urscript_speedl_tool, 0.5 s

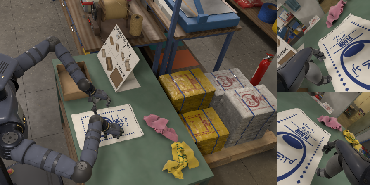R -2 1373 966, -1 100 0, 92 1 39, 58, tips 15 10 124, 23 83 125, 6 83 125, -10 40 66, -22 39 60. L -87 1372 1189, -1 100 -1, -95 -1 -32, 57, tips 15 -11 124, 23 -83 125, 6 -83 125, -10 -40 65, -21 -39 59. Base. Camera 2270, 8 72 69, 99 -11 0

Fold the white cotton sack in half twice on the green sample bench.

speedl(in_tool([0.007, 0.009, 0.076, -0.04, 0.00, 0.04]), a=5) # right
rq_move(100) # right
set_thumb([0.000, 0.000, 0.000]) # right
set_index([0.000, 0.000, 0.000]) # right
set_middle([0.000, 0.000, 0.000]) # right
set_ring([0.000, 0.000, 0.000]) # right
set_little([0.000, 0.000, 0.000]) # right
speedl(in_tool([0.003, -0.009, 0.077, 0.04, 0.00, -0.04]), a=5) # left
rq_move(103) # left
set_thumb([0.000, 0.000, 0.000]) # left
set_index([0.000, 0.000, 0.000]) # left
set_middle([0.000, 0.000, 0.000]) # left
set_ring([0.000, 0.000, 0.000]) # left
set_little([0.000, 0.000, 0.000]) # left
set_base([0.000, 0.000, 0.000])
